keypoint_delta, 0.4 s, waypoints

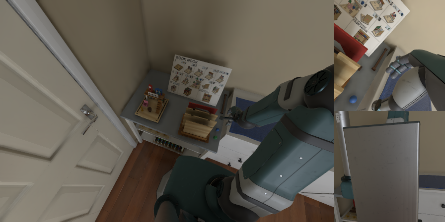R 367 692 350, 1 100 0, 42 0 91, 62, tips 15 9 125, 24 88 125, 6 85 125. Base. Head 24 60. Camera 1653, 0 86 50, 100 0 0

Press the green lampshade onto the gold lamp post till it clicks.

R478604464512501517492501480t500511500i500488500m500490500 B500500500 E500500
